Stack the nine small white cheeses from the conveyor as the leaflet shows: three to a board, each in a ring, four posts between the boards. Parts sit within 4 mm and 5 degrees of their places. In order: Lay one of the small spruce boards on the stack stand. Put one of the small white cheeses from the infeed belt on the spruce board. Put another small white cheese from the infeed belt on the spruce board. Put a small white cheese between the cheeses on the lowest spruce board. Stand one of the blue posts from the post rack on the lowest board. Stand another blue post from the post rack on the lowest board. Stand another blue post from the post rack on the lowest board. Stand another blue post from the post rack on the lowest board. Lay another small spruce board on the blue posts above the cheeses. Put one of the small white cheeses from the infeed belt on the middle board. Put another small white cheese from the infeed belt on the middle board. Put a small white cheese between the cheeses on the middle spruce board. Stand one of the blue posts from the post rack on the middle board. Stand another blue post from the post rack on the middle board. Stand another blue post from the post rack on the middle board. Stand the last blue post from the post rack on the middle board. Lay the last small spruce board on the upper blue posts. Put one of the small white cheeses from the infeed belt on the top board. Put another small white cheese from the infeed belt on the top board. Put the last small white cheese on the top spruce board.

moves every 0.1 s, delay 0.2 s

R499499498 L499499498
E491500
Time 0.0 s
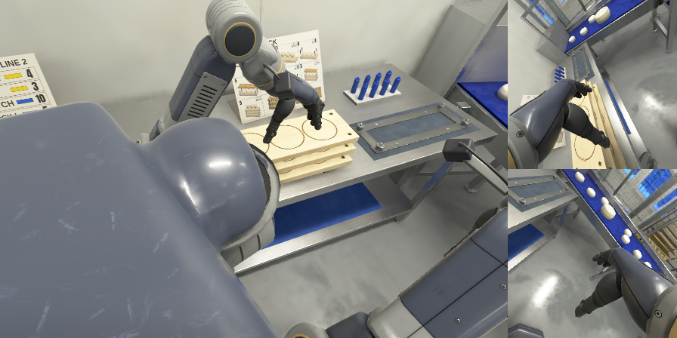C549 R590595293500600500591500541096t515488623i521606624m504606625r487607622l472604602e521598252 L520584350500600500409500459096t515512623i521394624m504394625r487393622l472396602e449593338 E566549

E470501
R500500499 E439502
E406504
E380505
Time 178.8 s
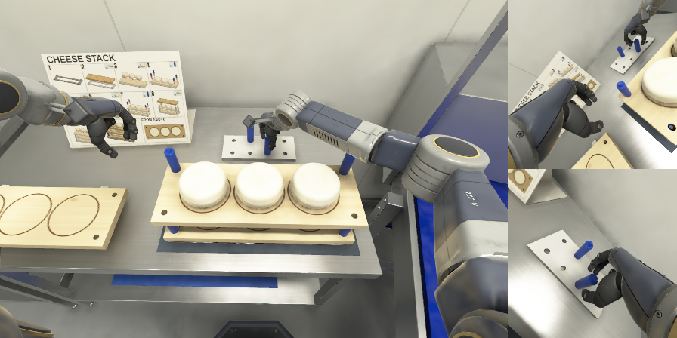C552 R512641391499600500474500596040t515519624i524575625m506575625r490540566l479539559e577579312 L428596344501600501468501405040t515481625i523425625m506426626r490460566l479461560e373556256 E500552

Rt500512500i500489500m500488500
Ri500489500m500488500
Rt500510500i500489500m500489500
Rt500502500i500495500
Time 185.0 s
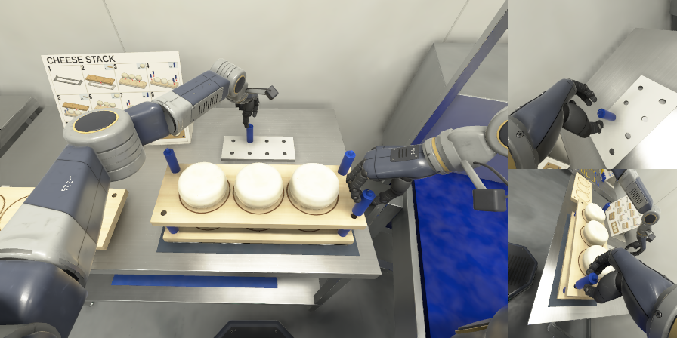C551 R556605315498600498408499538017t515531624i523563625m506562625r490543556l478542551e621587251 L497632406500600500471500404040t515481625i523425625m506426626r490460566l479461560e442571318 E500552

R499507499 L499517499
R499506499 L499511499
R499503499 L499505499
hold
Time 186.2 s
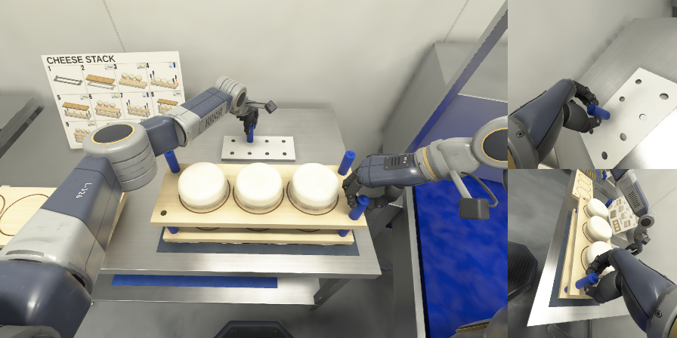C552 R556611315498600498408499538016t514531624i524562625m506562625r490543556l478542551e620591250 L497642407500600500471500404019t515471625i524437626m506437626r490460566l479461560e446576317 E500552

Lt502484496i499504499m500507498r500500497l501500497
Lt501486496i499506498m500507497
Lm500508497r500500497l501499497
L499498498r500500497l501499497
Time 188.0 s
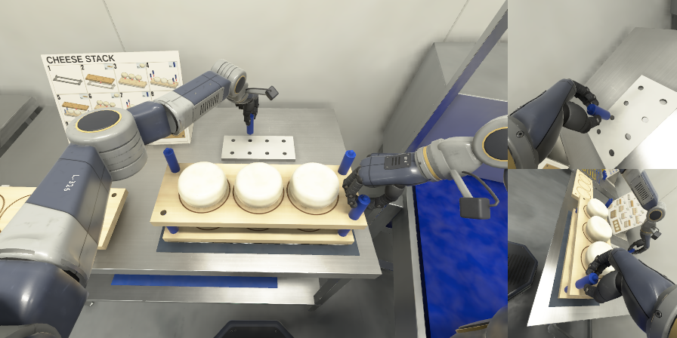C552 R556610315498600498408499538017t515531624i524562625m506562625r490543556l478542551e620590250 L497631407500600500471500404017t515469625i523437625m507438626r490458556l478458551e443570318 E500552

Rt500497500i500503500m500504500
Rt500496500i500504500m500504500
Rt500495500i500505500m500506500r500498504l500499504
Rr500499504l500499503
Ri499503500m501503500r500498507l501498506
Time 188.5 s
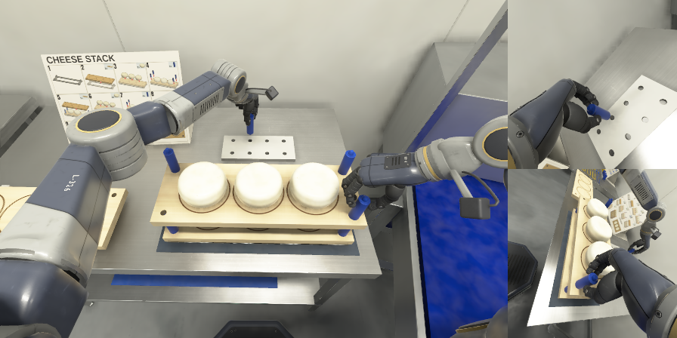C552 R556610315498600498408499538024t515527624i524566625m506566625r490543556l478542551e620590250 L497631407500600500471500404017t515469625i523437625m507438626r490458556l478458551e443570318 E500552

Rl500500503
R499498499r500500503l500500503 L499497498
R499489499r500500502l500500502 L498488498
R501480500r500500502e505486508 L498476498
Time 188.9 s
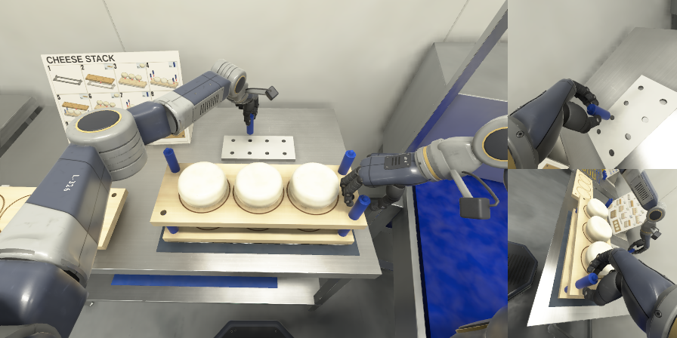C552 R556610315498600498408499538032t515523624i524570625m506571625r490540563l478540556e620590250 L497631407500600500471500404017t515469625i523437625m507438626r490458556l478458551e443570318 E500552

R507474508e507479512 L497462496
R513473516500501500500t500496500i500504500m500504500r500500502l501500501 L496453493
R513482516500507500500 L495449490
R510492512500513500500 L493450487500501500500e485474498
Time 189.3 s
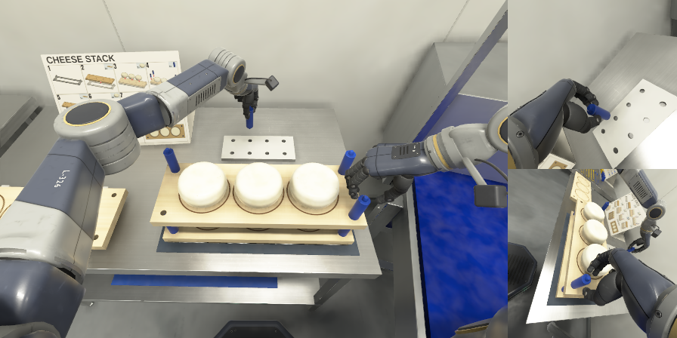C552 R558603317498600499408499539032t515523624i523570625m507571625r490541565l478540558e622585253 L496622406500600500471500404017t515469625i523437625m507438626r490458556l478458551e440565318 E500552

R509496510501515500500l500499501 L489452481500503499500e478476496
R508497509501516499500 L485456474499507499500e470482492
R507497509500517499500 L481464468499511500500e464487488
R508498510500517499500 L478472462500515500500e460490485
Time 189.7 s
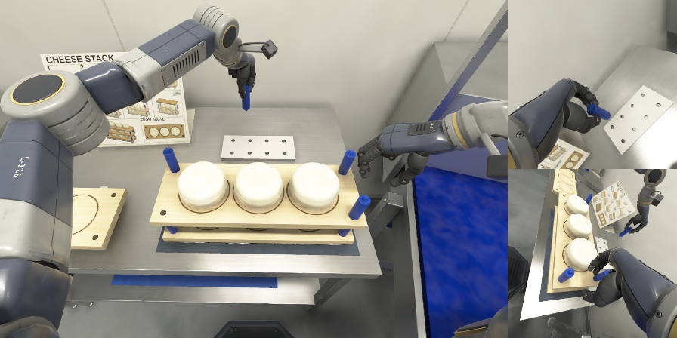C552 R562598323498600499414499551040t514520624i524574625m507575626r490541566l479540559e623581253 L494602402500600501470500405017t515469625i523437625m507438626r490458556l478458551e431554317 E500552

R509498511500517499500 L476483458500516499500
R510497512501517499500 L475491455500515499500
R510498512501517499500 L475497453499515499500
R511498512500516500500 L474499453499514499500e461510473
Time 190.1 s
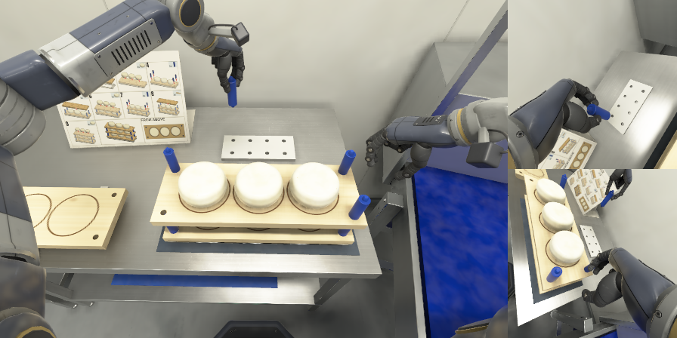C552 R567597328498600499430500571040t514520624i524574625m507575626r490540566l478539560e624579252 L486587387500600501453501412017t515469625i523437625m507438625r490458556l478458551e413550310 E500552

R512498514500516500500 L474500454500514499500e465508471
R512498514501516499500e502490504 L475500453500514499500
R510498513501514499500 L475501453499514500500
R509498510500512499500 L475500454499514500500
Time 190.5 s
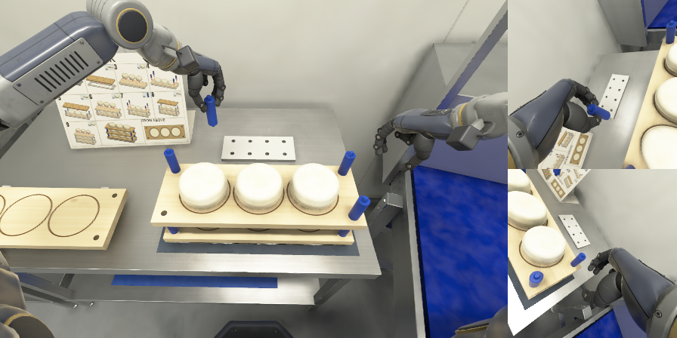C551 R573596335499600500453500588040t514520624i524574625m507575626r490540566l478539560e624576253 L473586365501600502433502426017t515469625i523437625m507438625r490458556l478458551e395553298 E500552

R507499507500509499500 L474501454499515499500
R505499504500506500500 L474501454500515499500
R501499501 L476504455500516499500e484520466
R500499500 L477508457499517499500e486520465
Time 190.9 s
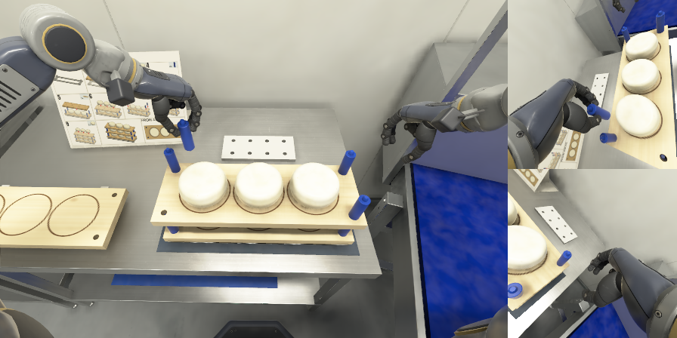C551 R577596340500600500470500596040t514520624i524574625m507575626r490540566l478539560e625573254 L462587344502600501419502442017t515469625i523437625m507438625r490458556l478458551e382561283 E500552

L479513462499514499500
L483519467500510500500
L488526475
L492529484499502500500e500521478
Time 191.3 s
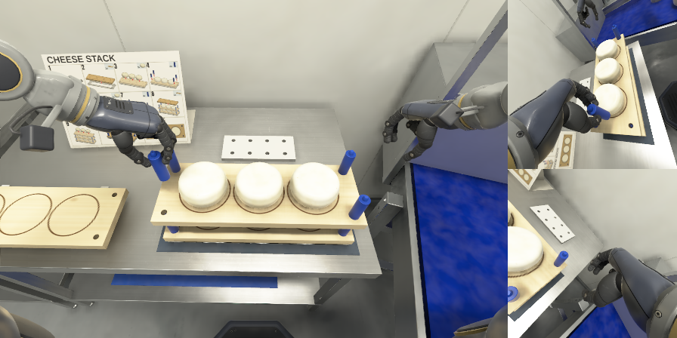C551 R578595341499600500473500596040t514520624i524574625m507575626r490540566l478539560e625573255 L452590326503600501408503462017t515469625i523437625m507438625r490458556l478458551e376570267 E500552

L496524492e501514486
L499516497
L500508499
hold
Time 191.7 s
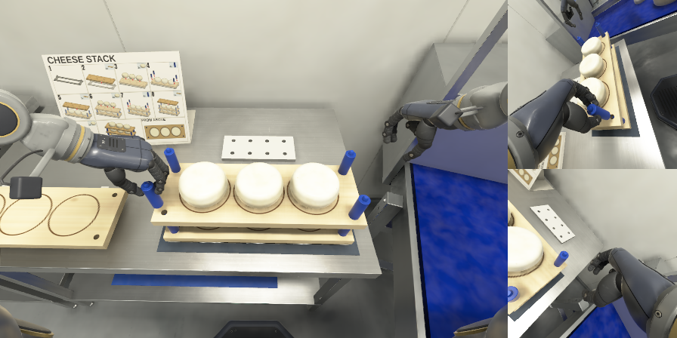C551 R578596341499600500472500596040t514520624i524574625m507575626r490540566l478539560e625573255 L448602318503600501406503467017t515469625i523437625m507438625r490458556l478458551e376580256 E500552

hold
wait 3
L501500499
R501500498
hold
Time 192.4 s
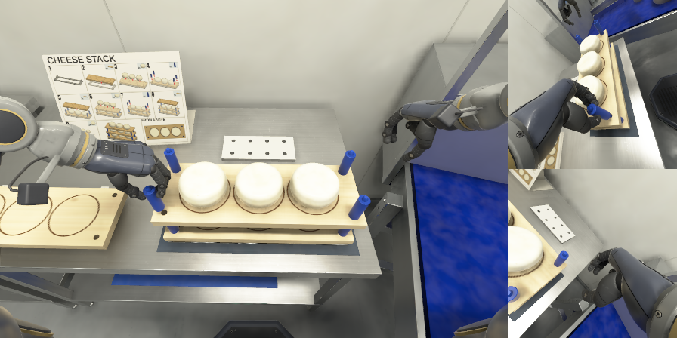C551 R578596341499600500472500596040t514520624i524574625m507575626r490540566l478539560e625573255 L448604318503600501406503467017t515469625i523437625m507438625r490458556l478458551e376581256 E500552

L500499499
R499499499
L500500500
L501504500
L502509499
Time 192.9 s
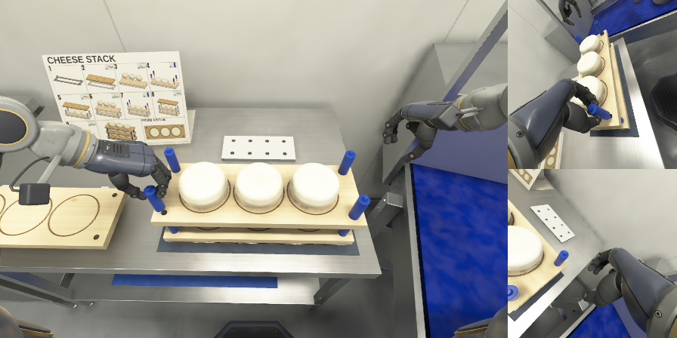C551 R578596341499600500472500596040t514520624i524574625m507575626r490540566l478539560e625573255 L448604318503600501406503467017t515469625i523437625m507438625r490458556l478458551e376581256 E500552

L502509499
L500508499
L499508499
L500507498
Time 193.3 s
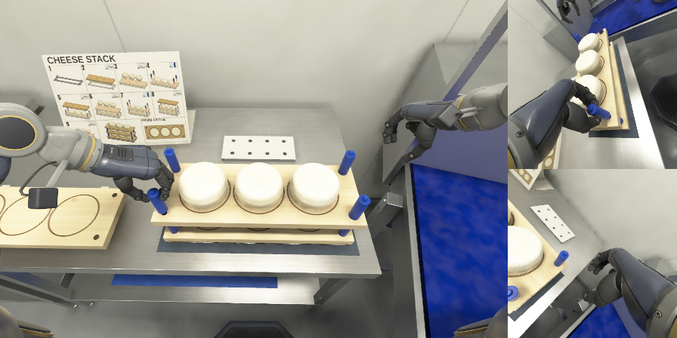C551 R578596341499600500472500596040t514520624i524574625m507575626r490540566l478539560e625573255 L449607319503600501406503467017t515469625i523437625m507438625r490458556l478458551e377583256 E500552

hold
L500500499
hold
Lt501486496m499509496r500499499
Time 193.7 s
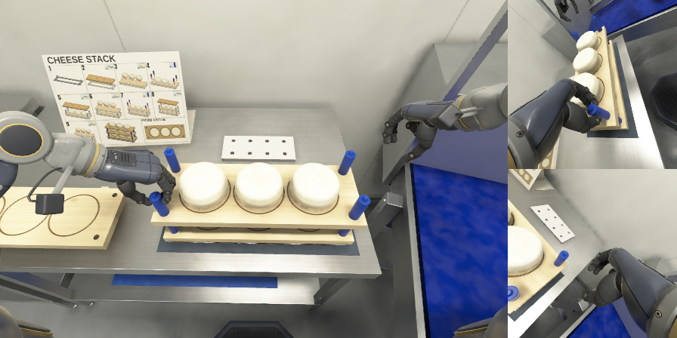C551 R578596341499600500472500596040t514520624i524574625m507575626r490540566l478539560e625573255 L449610319503600501406503467017t515469625i523437625m507439625r490458556l478458551e377585255 E500552

Lt500490497i500505498m499507497
Lt500496499i500502499m500502499r500499500
Lt500501500i500499500m501499500r500501501
Lt500502500i499497500m501497500
Lt500503500i500496500m500497500
Lt500504500i500496500m500496500
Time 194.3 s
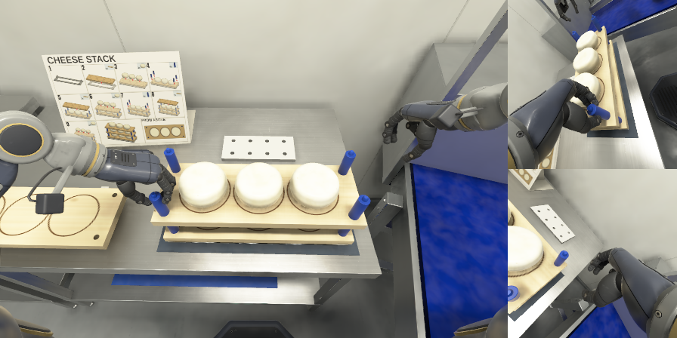C551 R578596341499600500472500596040t514520624i524574625m507575626r490540566l478539560e625573255 L449610319503600501406503467019t515471625i524437625m506438625r490457556l478458551e377585255 E500552

Lt500506500i500495500m500493500r500500502l500501504
L500500499t500504500r500501506l500501503
Ll501502505
Lr500501503l500500503
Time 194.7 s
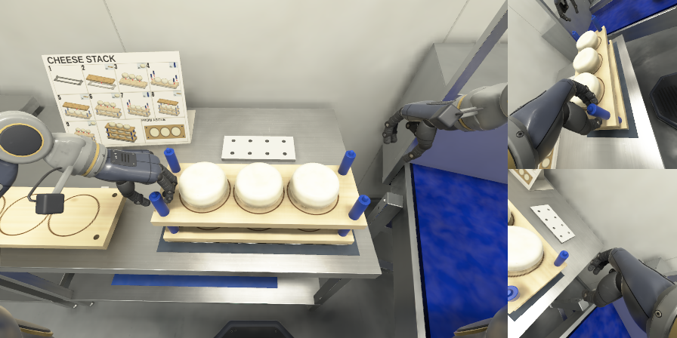C551 R578596341499600500472500596040t514520624i524574625m507575626r490540566l478539560e625573255 L449610319503600501406503467026t515474625i524432625m507434625r490458557l478458551e377585255 E500552

L500498499r500500502l500500503
L500489499r500500502l500500502
L500480499r500500502e496487506
L499480499r500500502l501500501e496486505
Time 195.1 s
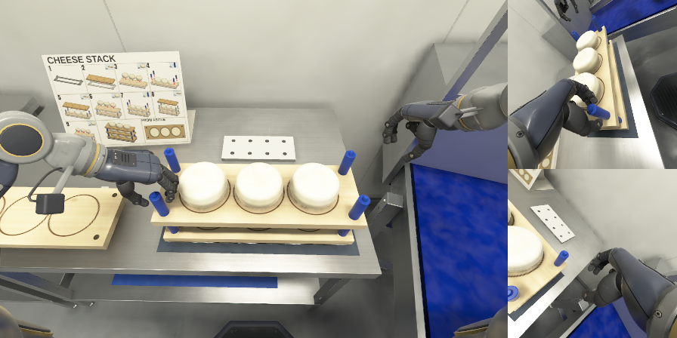C551 R578596341499600500472500596040t514520624i524574625m507575626r490540566l478539560e625573255 L449610319503600501406503467033t515477625i523429625m507429625r490460562l478460556e377585255 E500552

L499484499r500500502l501500501
L500491499
Ll500501501
hold
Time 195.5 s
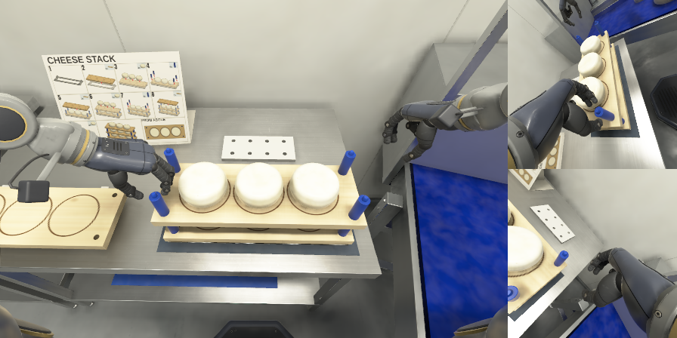C551 R578596341499600500472500596040t514520624i524574625m507575626r490540566l478539560e625573255 L448602319502600501406503467033t515477625i523429625m507429625r490460565l479460558e376580257 E500552

hold
R500497499 L500497499
R500491499e500491501 L500491499e500492500
R500483499e500482500 L500483499e500483499
R500477499e500477500 L500478498e500477499
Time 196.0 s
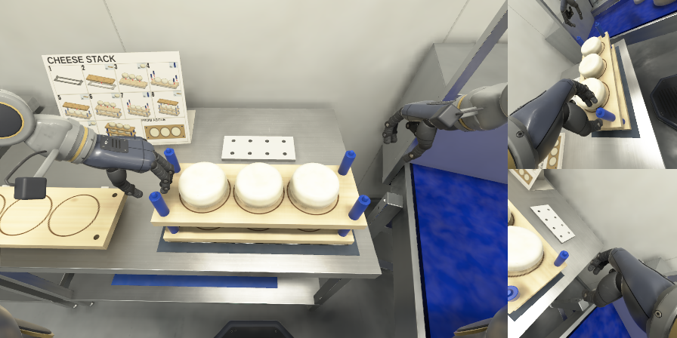C551 R578596341499600500472500596040t514520624i524574625m507575626r490540566l478539560e625573255 L449601319503600501406503467033t515477625i523429625m507429625r490460566l478461559e376579258 E500552

R500474498e500476501 L500475498e499476500
R500474499e500476502 L500474499e500476501
R500478499e500478501 L500477499e500478501
R500484499e500482500 L500484499e500483499
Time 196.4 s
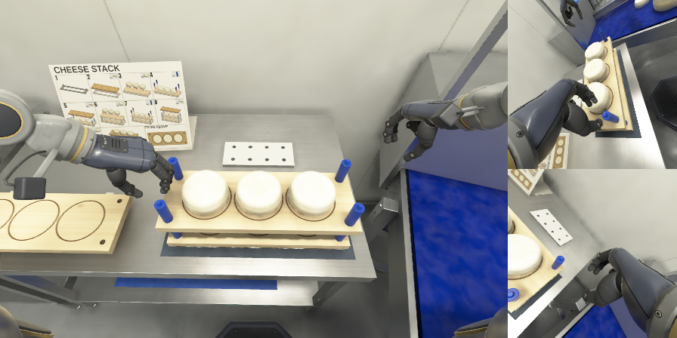C551 R578595341499600500472500596040t514520624i524574625m507575626r490540566l478539560e625573255 L449601318503600501406503467033t515477625i523429625m507429625r490460566l478461559e376579257 E500552

R500492499 L499492499e500491499
hold
hold
hold
